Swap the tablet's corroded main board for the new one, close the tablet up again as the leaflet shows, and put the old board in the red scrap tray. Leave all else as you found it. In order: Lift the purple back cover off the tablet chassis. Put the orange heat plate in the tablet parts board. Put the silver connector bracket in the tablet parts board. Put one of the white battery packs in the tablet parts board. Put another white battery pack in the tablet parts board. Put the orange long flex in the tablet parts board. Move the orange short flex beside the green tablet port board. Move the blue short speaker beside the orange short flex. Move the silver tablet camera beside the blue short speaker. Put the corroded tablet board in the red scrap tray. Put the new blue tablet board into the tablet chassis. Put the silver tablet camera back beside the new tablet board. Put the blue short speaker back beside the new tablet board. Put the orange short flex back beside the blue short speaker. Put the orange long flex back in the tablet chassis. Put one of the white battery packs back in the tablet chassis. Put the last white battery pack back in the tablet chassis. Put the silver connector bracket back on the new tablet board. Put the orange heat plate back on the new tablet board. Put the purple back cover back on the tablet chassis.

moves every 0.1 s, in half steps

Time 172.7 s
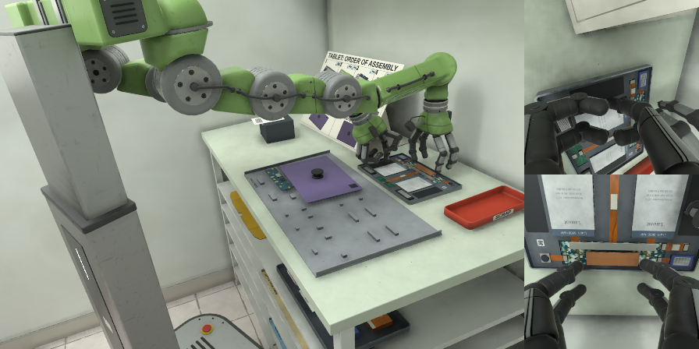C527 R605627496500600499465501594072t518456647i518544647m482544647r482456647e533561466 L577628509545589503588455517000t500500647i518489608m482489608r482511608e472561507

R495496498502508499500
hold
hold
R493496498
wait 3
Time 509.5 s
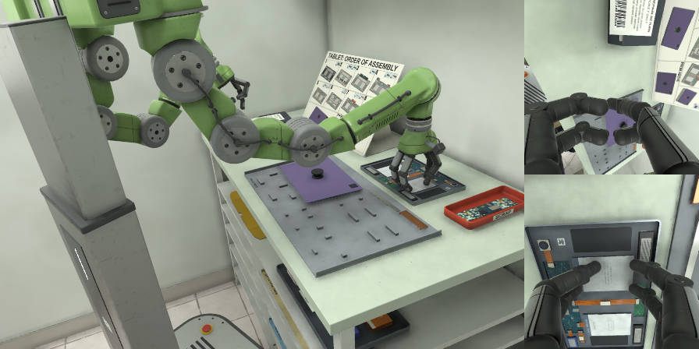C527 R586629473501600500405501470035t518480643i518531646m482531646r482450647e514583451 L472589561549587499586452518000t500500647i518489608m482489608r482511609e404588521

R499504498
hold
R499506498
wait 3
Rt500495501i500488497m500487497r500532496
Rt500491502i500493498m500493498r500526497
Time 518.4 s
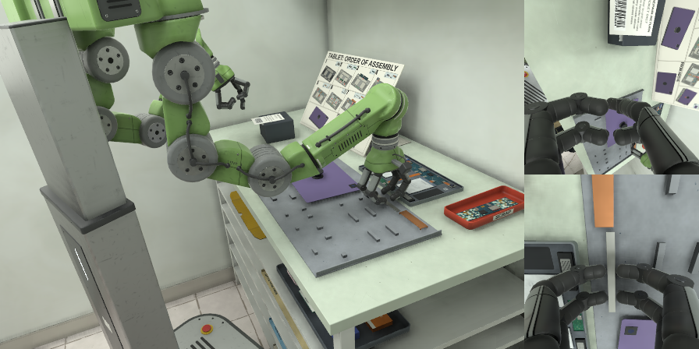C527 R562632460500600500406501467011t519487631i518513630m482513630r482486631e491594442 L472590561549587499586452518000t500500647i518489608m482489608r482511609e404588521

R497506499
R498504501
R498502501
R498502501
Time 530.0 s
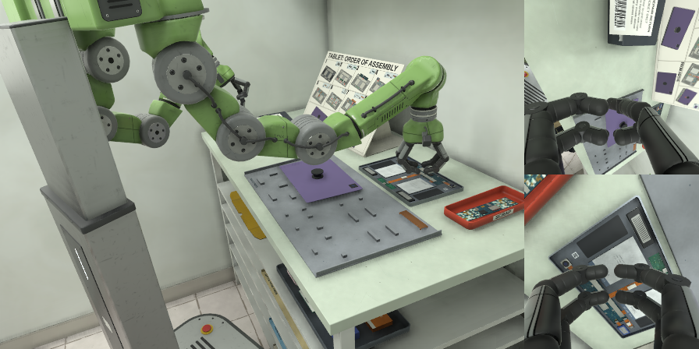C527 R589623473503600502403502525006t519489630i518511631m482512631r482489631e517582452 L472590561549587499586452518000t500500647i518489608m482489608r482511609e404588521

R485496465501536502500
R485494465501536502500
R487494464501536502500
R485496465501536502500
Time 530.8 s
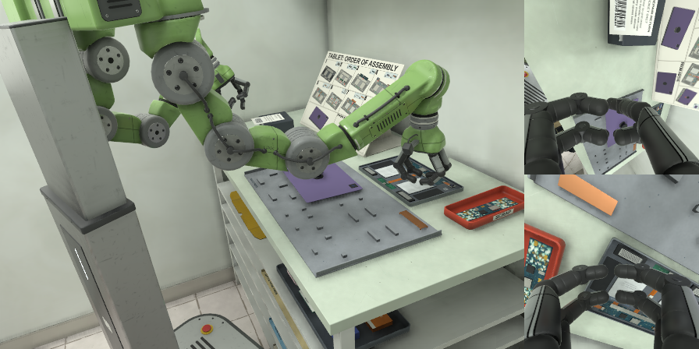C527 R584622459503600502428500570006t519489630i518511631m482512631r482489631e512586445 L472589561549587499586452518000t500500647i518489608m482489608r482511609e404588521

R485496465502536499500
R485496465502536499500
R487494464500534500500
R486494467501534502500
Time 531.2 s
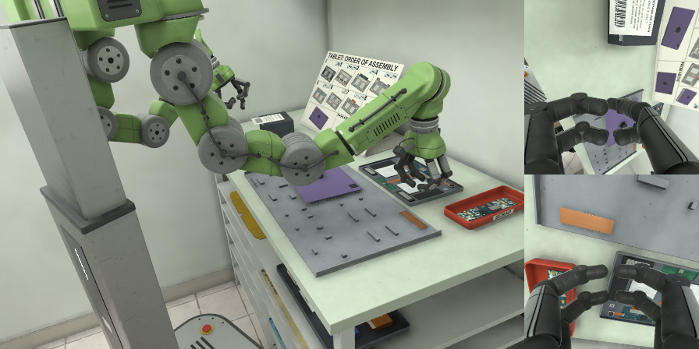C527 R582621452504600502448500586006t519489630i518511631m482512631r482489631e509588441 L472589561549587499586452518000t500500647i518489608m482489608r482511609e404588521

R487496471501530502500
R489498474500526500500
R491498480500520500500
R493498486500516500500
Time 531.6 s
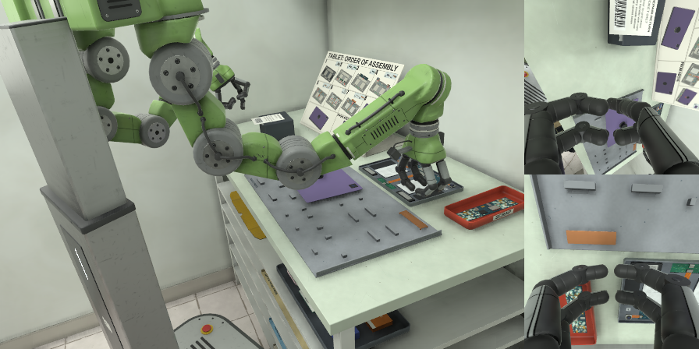C527 R580621447504600502464499593006t519489630i518511631m482512631r482489631e507589439 L472590561549587499586452518000t500500647i518489608m482489608r482511609e404588521

R497496491500510500500
R497498492500506500500
hold
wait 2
Rt500497502i500503502m500502502r500498502
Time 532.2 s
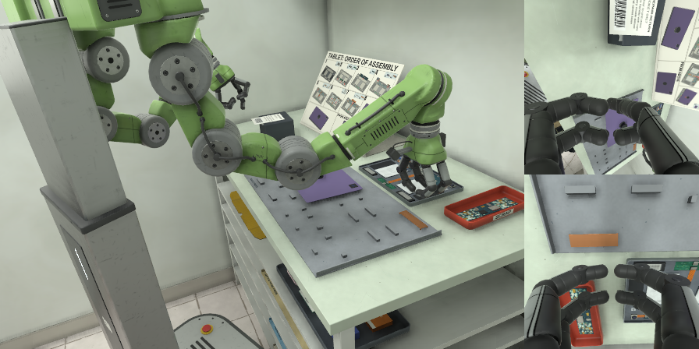C527 R580621446504600502468499595006t519489630i518511631m482512631r482489631e507589438 L472589561549587499586452518000t500500647i518489608m482489608r482511609e404588521

Rt500485512i500516512m500515512r500485512
Rt500464518i500538518m500538518r500462518
Rt500447514i500551514m500551514r500448514
Rt500456504i500547504m500547504r500453504
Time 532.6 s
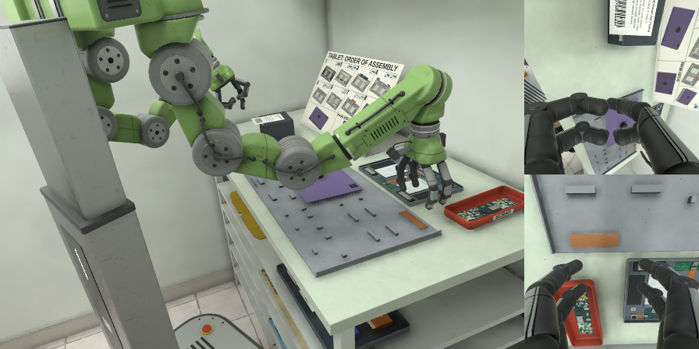C527 R580621446504600502468499595092t519445650i518553649m482553650r482447650e507589438 L472589561549587499586452518000t500500647i518489608m482489608r482511609e404588521

Rt500471498i500530498m500530498r500470498
Rr500487497
hold
hold
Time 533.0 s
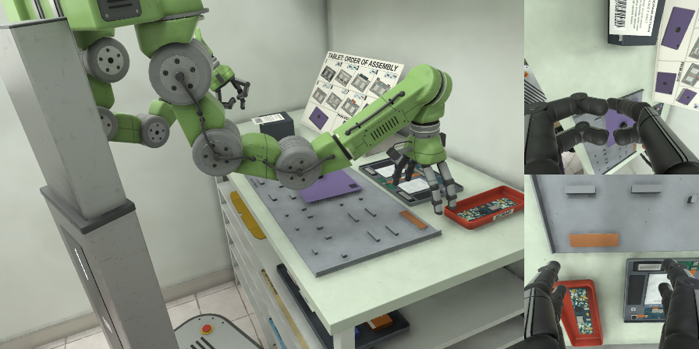C527 R580621446504600502468499595126t519426647i518574647m482574647r482427647e507589438 L472589561549587499586452518000t500500647i518489608m482489608r482511609e404588521

R496498495t500511500i500494500m500494500r500505500
R494498489t500513500i500488500m500488500r500511500
R489502483i500488500m500489500r500511500
R486504478t500507499i500489499m500490499r500510499
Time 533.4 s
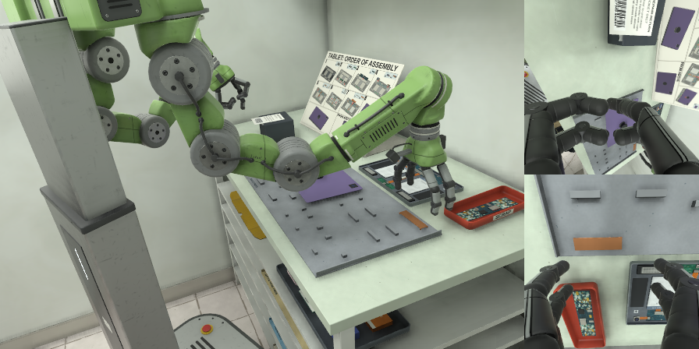C527 R579621443504600502468499595107t519438647i518562647m482563647r482438647e506589438 L472590561549587499586452518000t500500647i518489608m482489608r482511609e404588521

R485506476t500506500i500489500m500490500r500510500
R487508475t500505500i500489500m500489500r500511500
R490510478t500505500i500488500m500488500r500512500
R489512483t500506500i500488500m500489500r500511500
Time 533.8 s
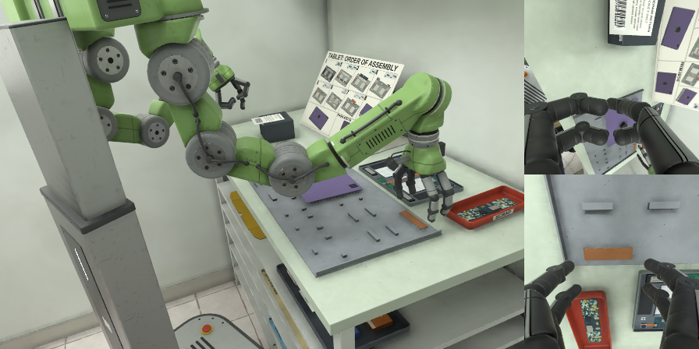C527 R577623439504600502468499595087t519445647i518548647m482550647r482451647e504591436 L472589561549587499586452518000t500500647i518489608m482489608r482511609e404588521

R491512488t500507500i500495500m500490500r500504500
R495512493t500508500i500496500m500495500r500505500
R497508497t500509500i500498500m500497500r500504500
R497506499t500499500i500496500m500497500
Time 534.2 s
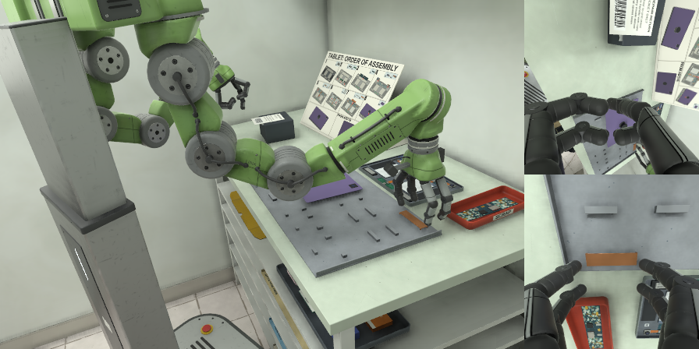C527 R576626437504600502468499595072t519455647i518543647m482543647r482457647e503593435 L472590561549587499586452518000t500500647i518489608m482489608r482511609e404588521

Rt500502500i500490499m500490499r500510499
Ri500499500m500499500r500501500
Rt500504500i500502500m500502500
Rt500503499
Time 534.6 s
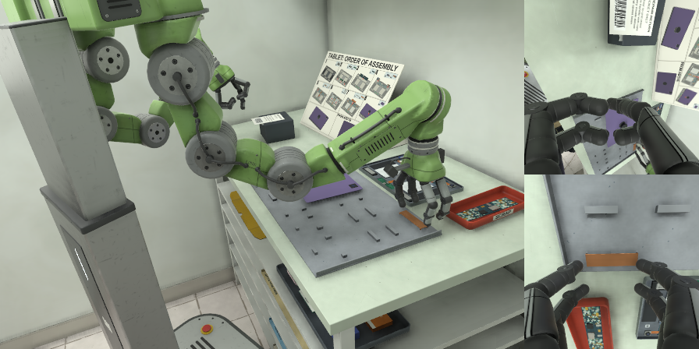C527 R576626437504600502468499595068t519456647i518540647m482540647r482459647e503593435 L472589561549587499586452518000t500500647i518489608m482489608r482511609e404588521

Rt500502500
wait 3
R496500501500502500500
R496504501
R498506501
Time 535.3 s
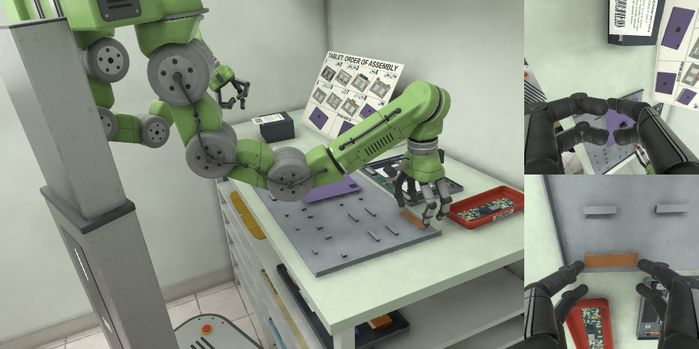C527 R576627438504600502469499595068t519458647i518542646m482542647r482458647e502594435 L472589561549587499586452518000t500500647i518489608m482489608r482511609e404588521

R499504498
R499504498
R497504499
R498502501
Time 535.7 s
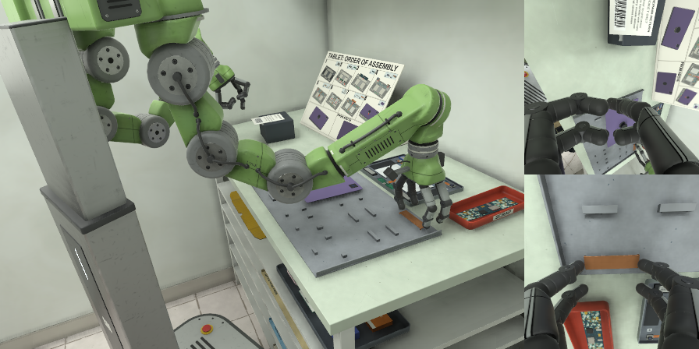C527 R576628437503600502469499595068t519458647i518542646m482542647r482458647e502595435 L472590561549587499586452518000t500500647i518489608m482489608r482511609e404588521

R498502501
hold
hold
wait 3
R496500499
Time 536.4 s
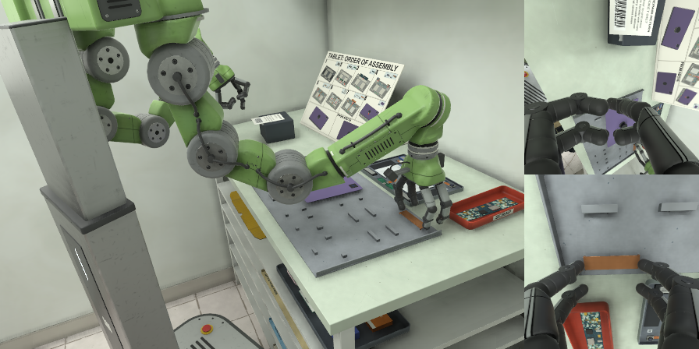C527 R576629438504600502469499595068t519458647i518542646m482542647r482458647e502595435 L472589561549587499586452518000t500500647i518489608m482489608r482511609e404588521

hold
R497500499
R498500501
hold
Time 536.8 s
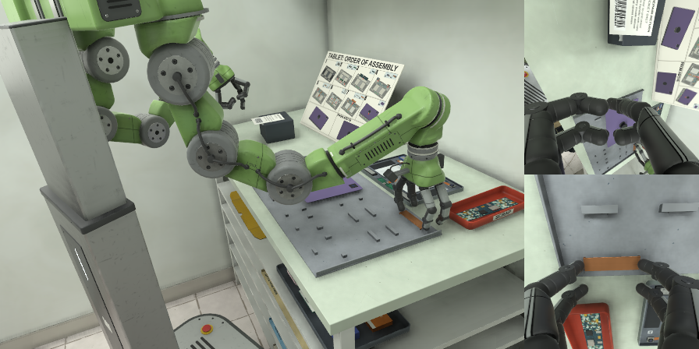C527 R576629437504600502469499595068t519458647i518542646m482542647r482458647e502595435 L472589561549587499586452518000t500500647i518489608m482489608r482511609e404588521

R498500501
R498500501
Rt500501500
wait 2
Rt500500499m500494500r500506500
Rm500489500r500511500
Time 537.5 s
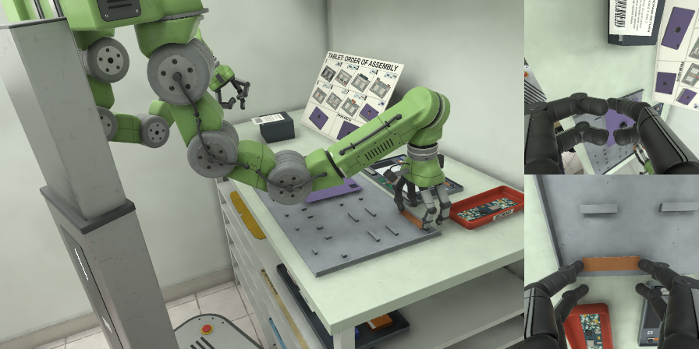C527 R576630438504600502469499595068t519457646i518542646m482539647r482461647e502596435 L472589561549587499586452518000t500500647i518489608m482489608r482511609e404588521

Rm500488500r500512500
Rt500506500i500492499m500496499r500504499
Rt500507500i500490499m500498499r500502499
Rt500510500i500487499m500496499r500504499
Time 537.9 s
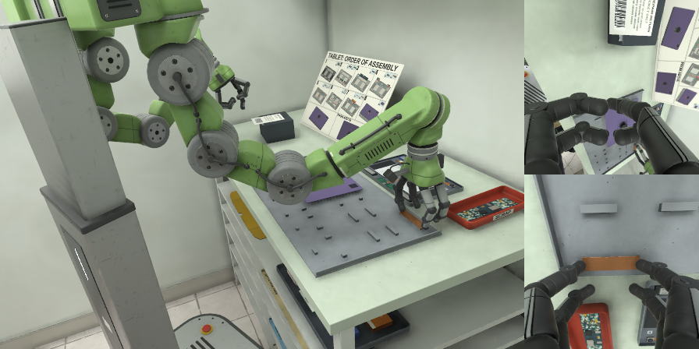C527 R576629438504600502469499595060t519461646i518537646m482532646r482469646e502596435 L472589561549587499586452518000t500500647i518489608m482489608r482511609e404588521

Rt500510499i500488499m500494499r500506499
Rt500508499i500488499m500493499r500507499
Rt500507499i500487499m500494499r500506499
Rt500509499i500486498m500495499r500505499
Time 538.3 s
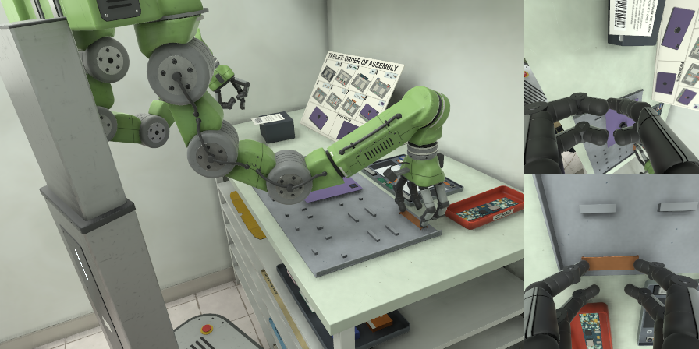C527 R576629438504600502469499595056t519464646i518536646m482524645r482476645e502595435 L472590561549587499586452518000t500500647i518489608m482489608r482511609e404588521

Ri500484498m500495499r500505499
Rt500510499i500483497m500495499r500505499
Rt500511498i500481497m500495499r500505499
Rt500512497i500480496m500495498r500505498
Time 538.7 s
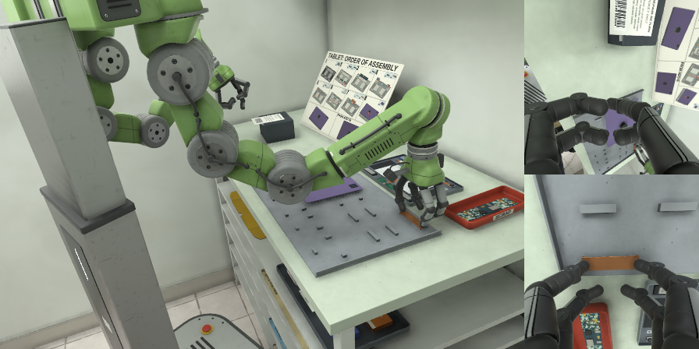C527 R576629438503600502469499595056t519465646i518536646m482519644r482481644e502595435 L472590561549587499586452518000t500500647i518489608m482489608r482511609e404588521

Rt500513497i500478495m500496498r500504498
hold
hold
R497498499
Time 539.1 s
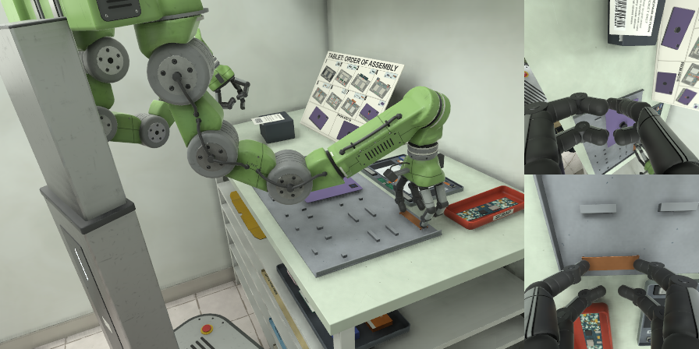C527 R576629438503600502469499595055t519465646i518536646m482516642r482484642e502595435 L472589561549587499586452518000t500500647i518489608m482489608r482511609e404588521

R497494499
R497486499
R499476503501500497500t500497502i500507503m500513504r500487504
R502472512
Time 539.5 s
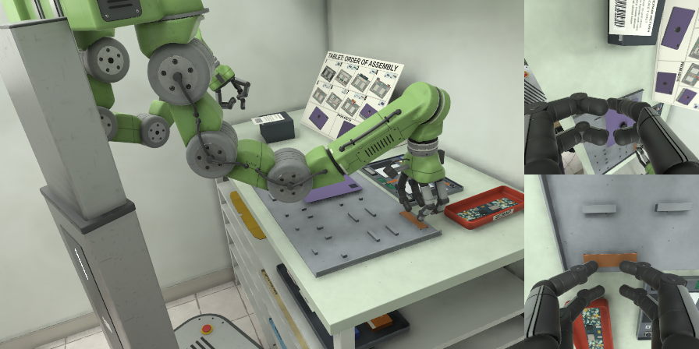C527 R576626438504600502469499595030t519474645i518521644m482521644r482479644e502594435 L473589561549587499586452518000t500500647i518489608m482489608r482511609e404588521

R496504499500500500500m500511504
hold
hold
hold
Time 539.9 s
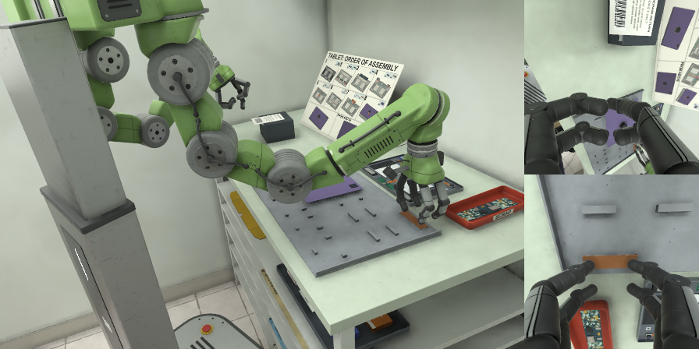C527 R576628438504600502469499595041t519471646i518529646m482529647r482472646e502595435 L473589561549587499586452518000t500500647i518489608m482489608r482511609e404588521

hold
Rt500503500i500496500m500496499r500503500
R497498499t500509500i500491500m500490499r500509500
Rt500511500i500488500m500488500r500511500
Rt500511500i500488500m500489500r500511500
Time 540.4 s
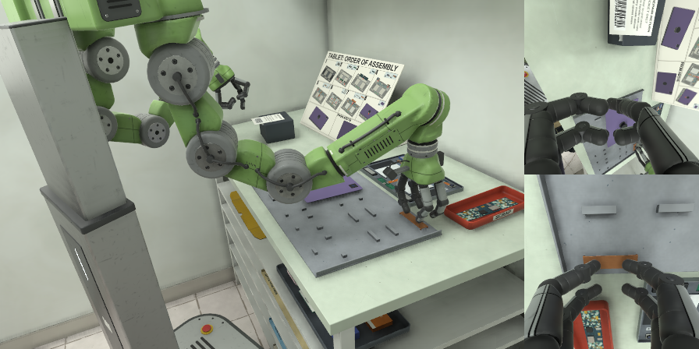C527 R576628438504600502469499595023t519480646i518520647m482520646r482480646e502595435 L472589561549587499586452518000t500500647i518489608m482489608r482511609e404588521

Rt500501500i500497500m500498500r500503500
Rt500500501i500499500m500499500
Rt500503500i500497500m500497500r500503500
Rt500505499i500493498m500493498r500507498
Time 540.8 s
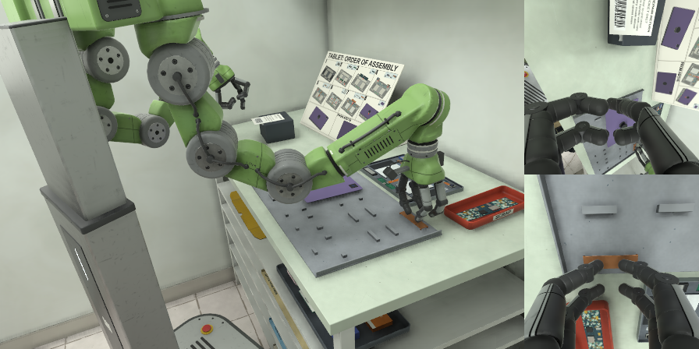C527 R576628438504600502469499595015t519484647i518516647m482516646r482483646e502595435 L472589561549587499586452518000t500500647i518489608m482489608r482511609e404588521

Rt500501500i500499500m500499500r500500501
Rt499500500i500500501m500501500r500499500
Rt500505498i500494498m500494498r500505498
Rt500502500i500499500m500499500r500502500
Rt500504498i500494497m500494498r500507498
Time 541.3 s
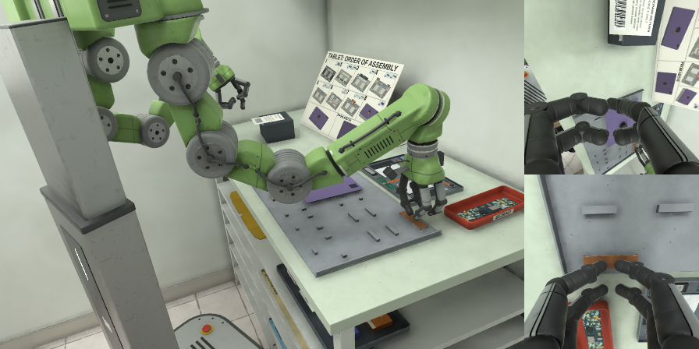C527 R576628438504600502469499595006t518488645i518510645m482511645r482488645e502595435 L472589561549587499586452518000t500500647i518489608m482489608r482511609e404588521

Rt500497502i500503502m500503502r500497502
Rt500498501i500503501r500498501
Rm500503502
R497496499500498500500
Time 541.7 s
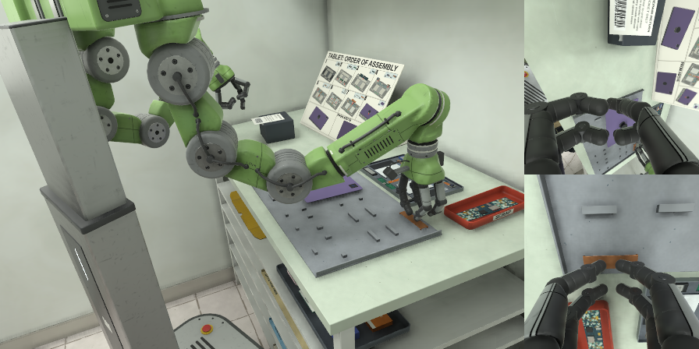C527 R576628438504600502469499595011t518486647i518513646m482513647r482486646e502595435 L472589561549587499586452518000t500500647i518489608m482489608r482511609e404588521

R497494499500492500500
R497494499500486500500t500501500
R496496501498476501500
R496494499498470501500
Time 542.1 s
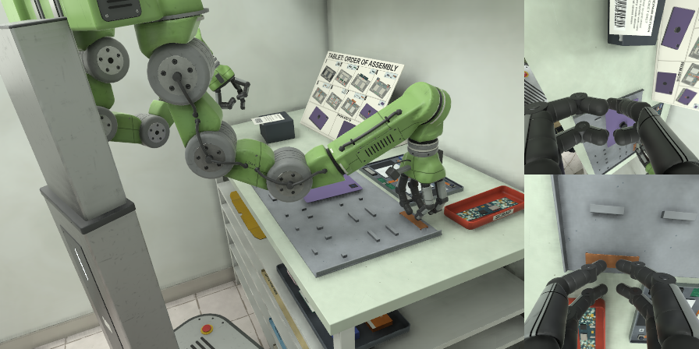C527 R576627438503600502457500590010t518487646i518513646m482514647r482486646e502594435 L472589561549587499586452518000t500500647i518489608m482489608r482511609e404588521

R496494499500466500500
R495494498500464500500
R495494498498464501500
R496494499498464501500
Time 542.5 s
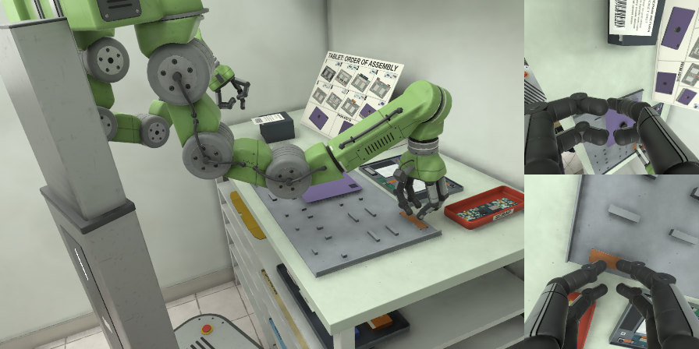C527 R575626437502600502435500576010t518487646i518513646m482514647r482486646e502592435 L472589561549587499586452518000t500500647i518489608m482489608r482511609e404588521

R494496500500464500500
R493496498500464500500
R493496498498464501500
R493498498498462501500
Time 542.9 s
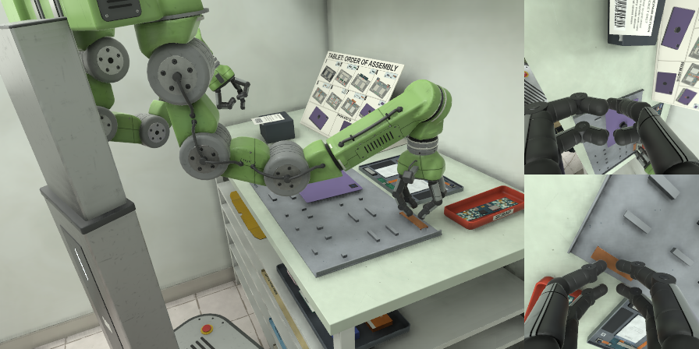C527 R574626437501600502418500557010t518487646i518513646m482514647r482486646e501590435 L472589561549587499586452518000t500500647i518489608m482489608r482511609e404588521

R493498498498462501500
R495498498500464500500
R496498499500464500500
R494498500500464500500
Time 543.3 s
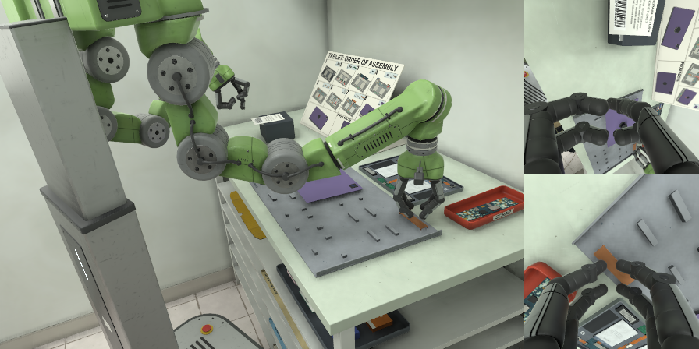C527 R573626436500600502406500533010t518487646i518513646m482514647r482486646e501588435 L472589561549587499586452518000t500500647i518489608m482489608r482511609e404588521

R493498498498464501500
R493498498498464501500
R493500498497464499500
R495500498499464498500
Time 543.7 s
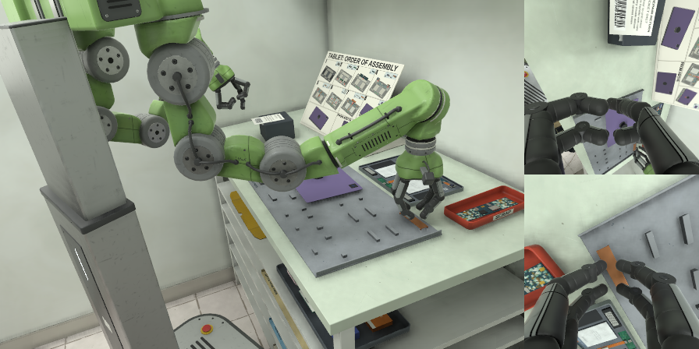C527 R572626436500600500400500508010t518487646i518513646m482514647r482486646e500587435 L472590561549587499586452518000t500500647i518489608m482489608r482511609e404588521

R495500498500464500500
R495498498500464500500
R495500498500464500500
R496502499499466498500
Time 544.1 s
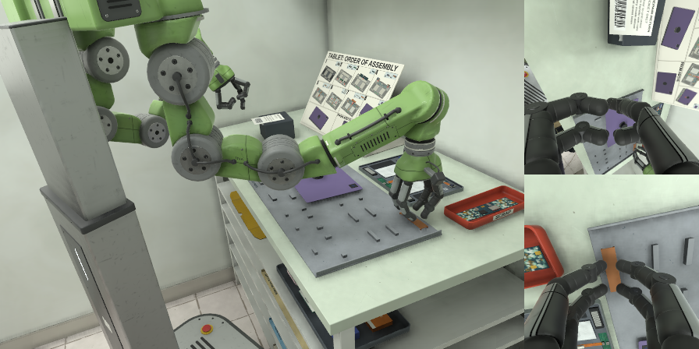C527 R572626435500600501402500482010t518487646i518513646m482514647r482486646e499586435 L472590561549587499586452518000t500500647i518489608m482489608r482511609e404588521

R496502499497470499500
R496502499497476499500
R497500499500488500500
hold
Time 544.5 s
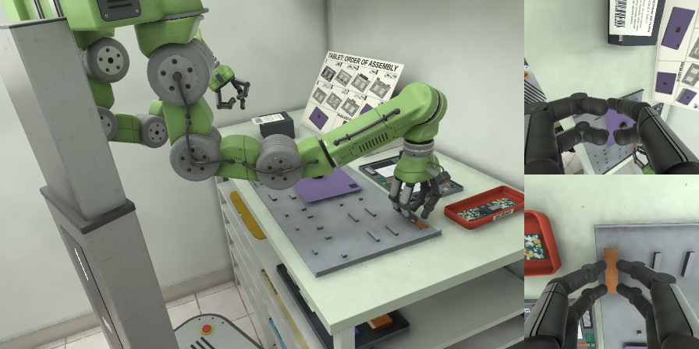C527 R572627435500600500405500468010t518487646i518513646m482514647r482486646e498586435 L472590561549587499586452518000t500500647i518489608m482489608r482511609e404588521

R498500501
hold
hold
R497498499
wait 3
R496500501
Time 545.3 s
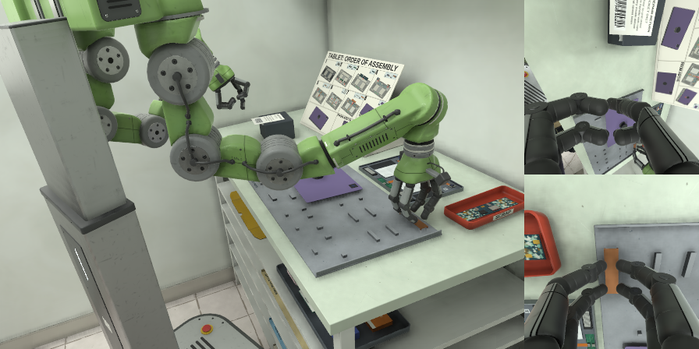C527 R572627435500600500405500469010t518487646i518513646m482514647r482486646e498586435 L472589561549587499586452518000t500500647i518489608m482489608r482511609e404588521

hold
R496502501
hold
R497502499
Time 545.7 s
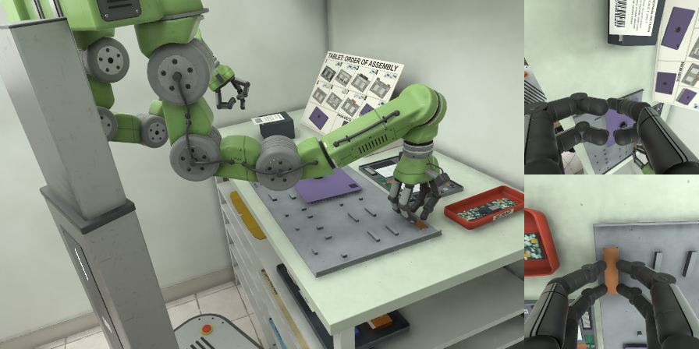C527 R571628436500600500405500469010t518487646i518513646m482514647r482486646e498586435 L472589561549587499586452518000t500500647i518489608m482489608r482511609e404588521

R497504499
hold
R498502501
hold
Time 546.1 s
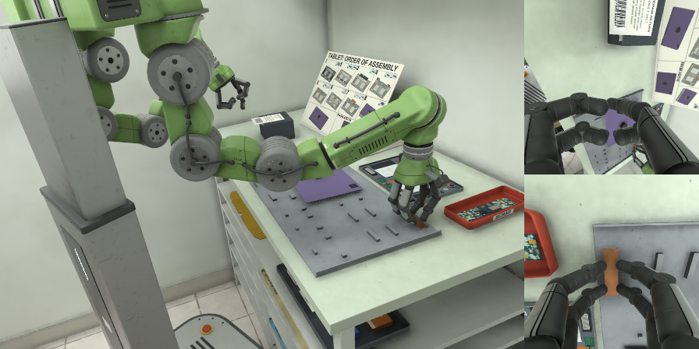C527 R571629436500600500405500469010t518487646i518513646m482514647r482486646e498587435 L472589561549587499586452518000t500500647i518489608m482489608r482511609e404588521

R498500501
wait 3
Rt500505500i500496500m500494500r500504500
hold
Rt500505500i500496500r500504500
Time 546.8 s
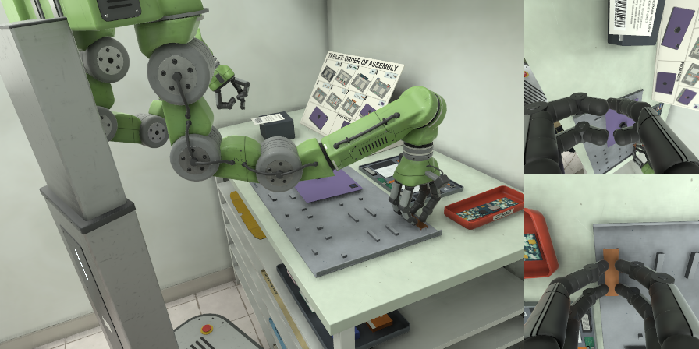C527 R571629436500600500405500469004t518490647i518511646m482511647r482488647e498587435 L472589561549587499586452518000t500500647i518489608m482489608r482511609e404588521

Rt500505500i500495500m500498499r500499500
Rt500503498i500496498m500493497r500505498
Rt500507496i500489495m500487494r500511495
Rt500511494i500483491m500482491r500518492
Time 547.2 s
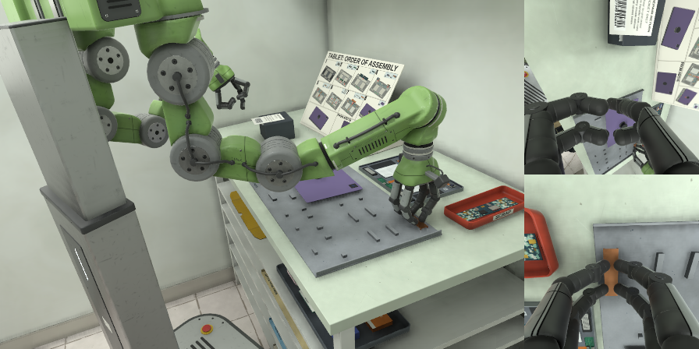C527 R571629436500600500405500469003t518491647i518511647m482510647r482488647e498587435 L472590561549587499586452518000t500500647i518489608m482489608r482511609e404588521

Rm500482491
hold
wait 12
R496496499
R496494499
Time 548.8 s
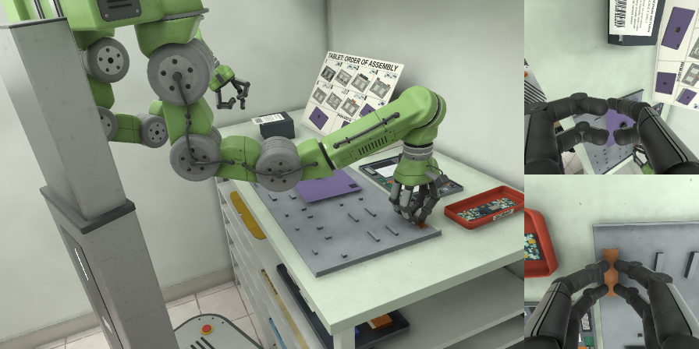C527 R571629436500600500405500469003t518491647i518511647m482509647r482488647e497587435 L472590561549587499586452518000t500500647i518489608m482489608r482511609e404588521

R497492499
R497492499
R497490499
R498484501
